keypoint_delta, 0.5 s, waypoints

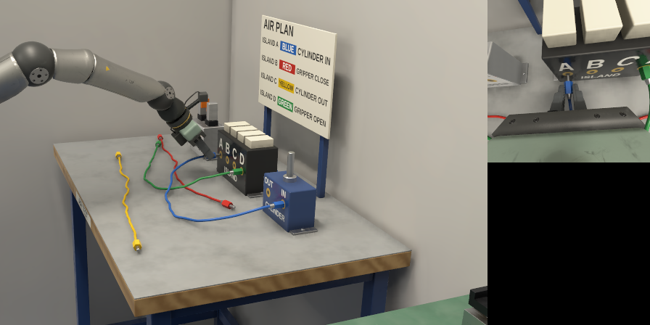R -81 557 1776, 56 78 29, 41 5 -91, 14. Camera 626, 1 31 95, 100 -3 0

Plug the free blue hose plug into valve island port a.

R513501506508499486495498513
